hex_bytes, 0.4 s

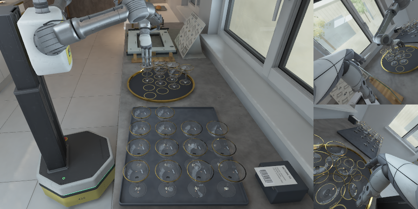R -51 546 1245, 0 100 0, 6 0 -100, 104, tips 9 -10 133, 25 109 136, 7 113 136, -11 113 131. L -226 320 1595, 28 95 -13, -87 31 38, 104, tips 9 10 133, 25 -112 135, 6 -113 135, -11 -113 131. Base. Camera 704, 0 58 81, 100 0 0

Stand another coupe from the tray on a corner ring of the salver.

867AE271F8078056A4000800800800800800800800800800800800800800800800800800800000800800800800800800800800800800800800800800800
